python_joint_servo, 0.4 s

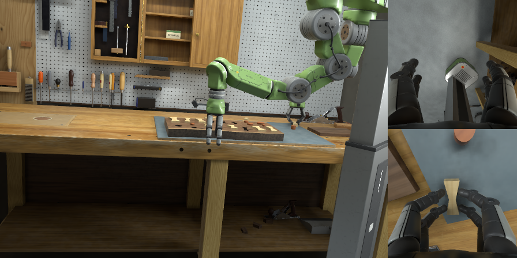R joints 41 23 41 19 30 -99 -44, 486 -545 907, 0 -1 -100, 83 56 -1, 23, tips 18 -20 146, 18 19 145, -18 19 145, -18 -18 145. L joints 51 -29 72 63 51 -136 131, 311 479 983, -1 0 -100, 65 -76 0, 126, tips 18 74 147, 18 -74 147, -18 -74 147, -18 74 147. Torso joints 841. Base. Camera -543 1576 1315, 64 -74 -22, -74 -67 8
right.servo_j([0.707, 0.405, 0.719, 0.323, 0.527, -1.735, -0.766])
right.gripper.move(0.023)
right.move_thumb(0.018, -0.020, 0.146)
right.move_index(0.018, 0.019, 0.145)
right.move_middle(-0.018, 0.019, 0.145)
right.move_ring(-0.018, -0.018, 0.145)
left.servo_j([0.887, -0.503, 1.260, 1.103, 0.885, -2.369, 2.284])
left.gripper.move(0.126)
left.move_thumb(0.018, 0.074, 0.147)
left.move_index(0.018, -0.074, 0.147)
left.move_middle(-0.018, -0.074, 0.147)
left.move_ring(-0.018, 0.074, 0.147)
torso.move(0.841)
base.move(0.000, 0.000, 0.000)

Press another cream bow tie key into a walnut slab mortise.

right.servo_j([0.706, 0.407, 0.711, 0.325, 0.522, -1.724, -0.769])
right.gripper.move(0.001)
right.move_thumb(0.018, -0.012, 0.145)
right.move_index(0.018, 0.009, 0.144)
right.move_middle(-0.018, 0.009, 0.144)
right.move_ring(-0.018, -0.008, 0.144)
left.servo_j([0.887, -0.503, 1.260, 1.102, 0.886, -2.369, 2.284])
